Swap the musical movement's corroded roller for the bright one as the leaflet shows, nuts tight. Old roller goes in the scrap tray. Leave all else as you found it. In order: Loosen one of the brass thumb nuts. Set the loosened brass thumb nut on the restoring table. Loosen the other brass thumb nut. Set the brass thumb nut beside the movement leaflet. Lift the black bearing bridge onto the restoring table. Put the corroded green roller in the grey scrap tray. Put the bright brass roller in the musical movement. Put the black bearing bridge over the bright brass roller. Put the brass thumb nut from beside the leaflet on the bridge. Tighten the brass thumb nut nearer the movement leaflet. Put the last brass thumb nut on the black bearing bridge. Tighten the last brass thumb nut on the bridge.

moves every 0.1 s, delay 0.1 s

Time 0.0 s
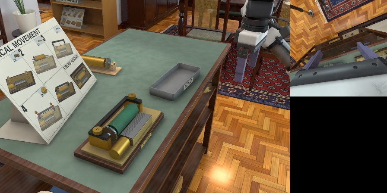C531 R577589425500600500443500418110e608575497

hold
R500499500
R500495500e500494500
R500489500e500488500
R500483500e500483500
R500479500e500480500
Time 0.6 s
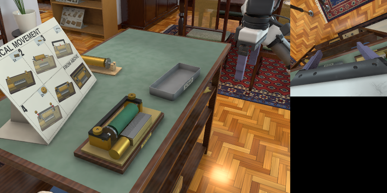C531 R577587425500600500443500418110e608572497

R500475500e500477499
R500474500e500476498
R500475500e500477499
R500478500e500478500
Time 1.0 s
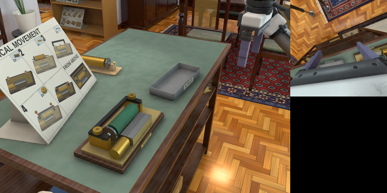C531 R577577425500600500443500418110e608563497

R500479500e500479500
R500479500e500479500
R500478500e500478500
R500478500e500478500
